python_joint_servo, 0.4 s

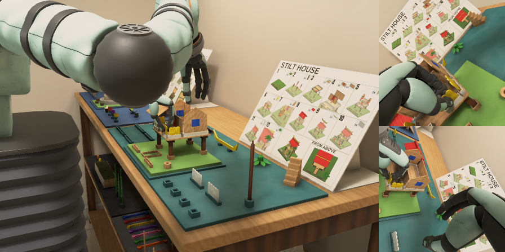R joints 41 70 -30 132 91 -83 51, 410 -192 228, 1 1 -100, 80 60 1, 40, tips 13 13 104, 18 66 105, 3 65 106. L joints 49 20 -65 116 49 -122 118, 400 -28 111, 13 -3 -99, -99 11 -13, 0, tips 13 -34 104, 17 -45 105, 4 -44 105. Torso joints 303. Base. Camera 77 -902 388, 40 87 -28, 91 -41 0
right.servo_j([0.720, 1.214, -0.519, 2.295, 1.594, -1.448, 0.893])
right.gripper.move(0.040)
right.move_thumb(0.013, 0.013, 0.104)
right.move_index(0.018, 0.066, 0.105)
right.move_middle(0.003, 0.065, 0.106)
left.servo_j([0.861, 0.340, -1.129, 2.025, 0.854, -2.129, 2.057])
left.gripper.move(0.000)
left.move_thumb(0.013, -0.034, 0.104)
left.move_index(0.017, -0.045, 0.105)
left.move_middle(0.004, -0.044, 0.105)
torso.move(0.303)
base.move(0.000, 0.000, 0.000)

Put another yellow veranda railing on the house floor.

right.move_thumb(0.013, 0.012, 0.104)
right.move_index(0.018, 0.065, 0.105)
left.gripper.move(0.004)
left.move_thumb(0.013, -0.031, 0.104)
left.move_index(0.017, -0.049, 0.105)
left.move_middle(0.004, -0.048, 0.106)
